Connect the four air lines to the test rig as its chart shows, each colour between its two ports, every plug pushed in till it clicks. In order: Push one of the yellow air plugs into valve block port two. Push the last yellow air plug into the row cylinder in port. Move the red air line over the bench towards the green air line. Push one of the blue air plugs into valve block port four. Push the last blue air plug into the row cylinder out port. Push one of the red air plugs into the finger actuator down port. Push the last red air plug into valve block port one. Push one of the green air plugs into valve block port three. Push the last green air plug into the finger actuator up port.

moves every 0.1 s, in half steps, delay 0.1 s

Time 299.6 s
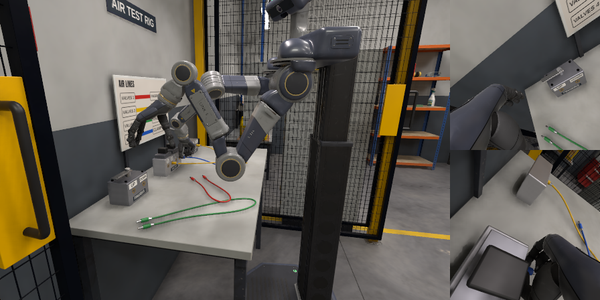C515 R442600565488597481533522592000t517536606i519556608m507545563r490543556l478542551e488500506 L444544430500600500600500491096t515512623i521394624m504394625r487393622l472396602e504560427

R517502495505496523500i505479486
R520504495506498530500
R514504498507498534500
R511504500509496533500
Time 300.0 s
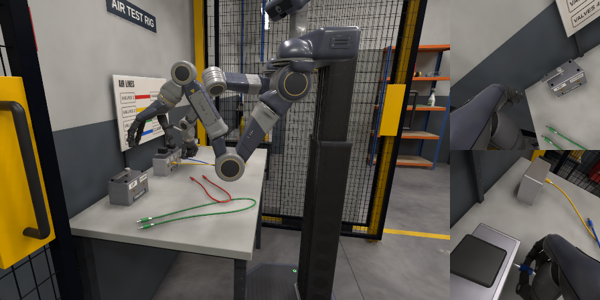C515 R444601564470594484526524593000t518536606i518557608m507545563r490543556l478542551e490497500 L444544430500600500600500491096t515512623i521394624m504394625r487393622l472396602e504560427

R508504500507498529500
R504504499505498523500
hold
R503498503500500503500
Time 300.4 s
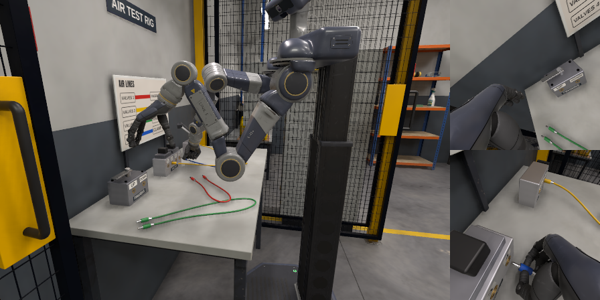C515 R444602564453587487519524595000t518536605i518557608m507545563r490543556l478542551e490493501 L444544430500600500600500491096t515512623i521394624m504394625r487393622l472396602e504560427

hold
hold
R499504501
R496508501
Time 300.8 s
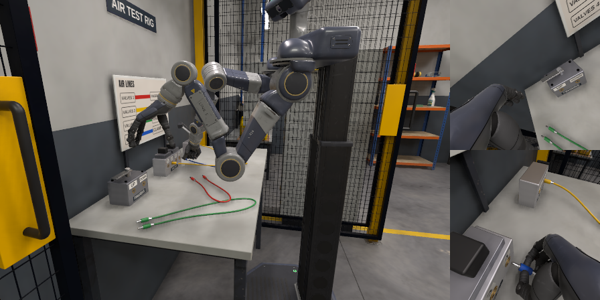C515 R444601564452587487519525595000t518536605i518557608m507545563r490543556l478542551e490492502 L444544430500600500600500491096t515512623i521394624m504394625r487393622l472396602e504560427

R494504503
R493500504
R494498503500500497500
R496496501498500491500
